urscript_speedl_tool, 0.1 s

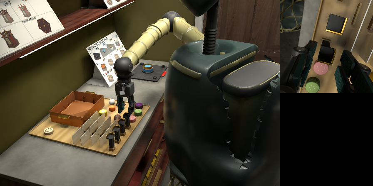R -90 709 1153, 0 100 0, -92 0 38, 43. Base. Camera 828, -1 47 88, 100 3 0

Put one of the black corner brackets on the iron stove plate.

speedl(in_tool([-0.006, 0.006, 0.081, 0.01, -0.01, -0.11]), a=5)
rq_move(156)
set_base([0.000, 0.000, 0.00])
